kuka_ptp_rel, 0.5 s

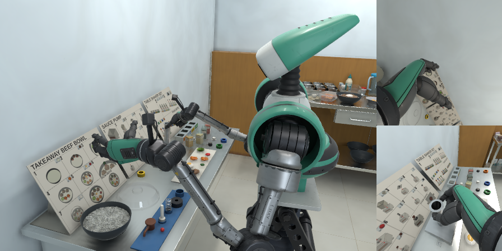R joints 11 26 4 106 -13 -77 104, 543 -448 228, 71 1 -70, 1 -100 0, 15, tips 16 26 124, 15 67 125, 7 45 63, -10 43 56, -22 42 51. L joints 7 22 22 134 53 -62 93, 478 248 471, 56 -83 10, -81 -51 28, 96, tips 15 12 123, 21 -106 124, 4 -106 125, -13 -107 122, -28 -104 102. Torso joints 415. Base. Camera 83 987 797, 22 -91 -35, -97 -24 1

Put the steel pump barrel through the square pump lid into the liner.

R: PTP_REL {A1 -0.46, A2 -0.25, A3 -0.08, A4 -0.49, A5 -0.38, A6 0.86, A7 0.42}
R: GRIP(0.2)
